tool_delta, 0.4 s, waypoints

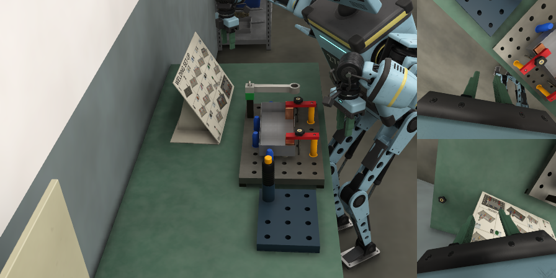R 12 940 1953, 0 100 0, 47 0 -88, 53. L 344 928 1288, 0 100 0, -39 0 92, 31. Base. Camera 1165, -4 59 81, 100 7 0

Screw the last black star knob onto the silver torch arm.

R520364544500500468500 L500500500 B500500500
